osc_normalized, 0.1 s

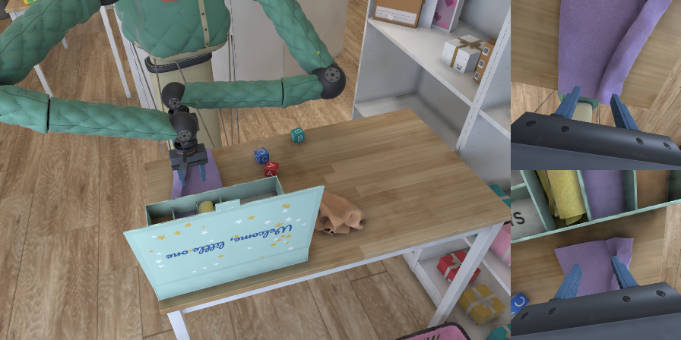R 557 -171 68, 0 0 -100, -15 -99 0, 55. L 387 -141 67, 0 0 -100, -16 -99 0, 55. Base. Camera 1492 -335 962, -67 28 -68, 42 91 -4

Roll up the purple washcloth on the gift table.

[0.027, 0.067, -0.027, 0.000, 0.000, 0.000, -0.04, -0.001, 0.069, -0.019, 0.000, 0.000, 0.000, -0.05, 0.000, 0.000, 0.000]
